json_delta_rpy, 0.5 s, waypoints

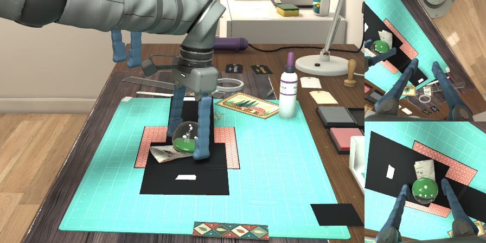R 602 101 30, -9 3 -100, -38 92 6, 92. L 493 266 160, 0 0 -100, -52 86 0, 40. Camera 463 -864 475, 12 92 -38, 99 -13 -1

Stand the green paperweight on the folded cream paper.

{"right": {"position": {"x": 0.7, "y": -0.3, "z": 0.1}, "grip": 0.40}, "left": {"position": {"x": 0.0, "y": 0.0, "z": -0.1}}}
